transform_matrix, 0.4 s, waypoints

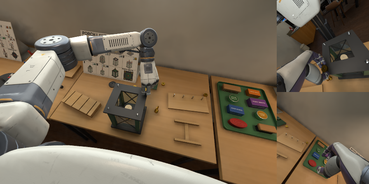R 416 -407 1107, 0 0 -100, 100 -2 0, 22, tips 15 21 124, 15 73 125, 6 43 74, -10 40 66, -21 40 59. L 463 71 984, 0 0 -100, 94 35 0, 24, tips 19 -27 124, 23 -68 125, 5 -64 124, -10 -42 56, -22 -42 51. Base. Head 14 55. Camera 120 17 1454, 56 14 -82, 24 -97 0
right matrix: 0.022 1.000 0.003 0.416 1.000 -0.022 0.000 -0.407 0.000 0.003 -1.000 1.107; gripper: 0.022; thumb: 0.015 0.021 0.124; index: 0.015 0.073 0.125; middle: 0.006 0.043 0.074; ring: -0.010 0.040 0.066; little: -0.021 0.040 0.059
left matrix: -0.345 0.938 -0.003 0.463 0.939 0.345 0.000 0.071 0.001 -0.003 -1.000 0.984; gripper: 0.024; thumb: 0.019 -0.027 0.124; index: 0.023 -0.068 0.125; middle: 0.005 -0.064 0.124; ring: -0.010 -0.042 0.056; little: -0.022 -0.042 0.051
base: 0.000 0.000 0.000
head: 0.240 0.961

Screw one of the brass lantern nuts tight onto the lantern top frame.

right matrix: 0.022 1.000 0.003 0.416 1.000 -0.022 -0.001 -0.407 0.000 0.003 -1.000 1.107; middle: 0.006 0.044 0.074; ring: -0.010 0.040 0.065; little: -0.021 0.040 0.060
left matrix: -0.452 0.892 -0.003 0.462 0.892 0.452 0.000 0.071 0.001 -0.003 -1.000 0.984; gripper: 0.035; thumb: 0.016 -0.022 0.125; index: 0.023 -0.071 0.125; middle: 0.006 -0.072 0.125; ring: -0.010 -0.041 0.063; little: -0.021 -0.039 0.056
